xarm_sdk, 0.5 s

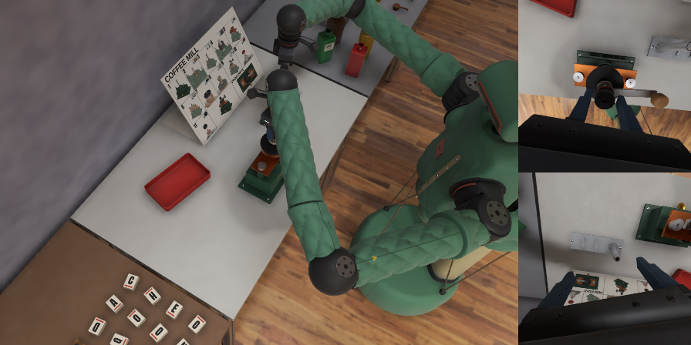R 716 -188 247, 0 0 -100, 0 100 0, 110. L 714 69 245, 0 0 -100, -48 -88 0, 44. Camera 691 897 1384, 4 -51 -86, -99 -15 4
right.set_servo_cartesian([715.9, -188.1, 247.2, -179.9, -0.1, 180.0])
right.set_gripper_position(850)
left.set_servo_cartesian([713.7, 69.3, 245.2, -179.9, 0.1, -28.4])
left.set_gripper_position(337)

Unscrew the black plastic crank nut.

right.set_servo_cartesian([716.1, -188.2, 247.1, -179.9, -0.1, 180.0])
left.set_servo_cartesian([713.6, 69.3, 244.6, -179.9, 0.2, -28.4])
left.set_gripper_position(0)
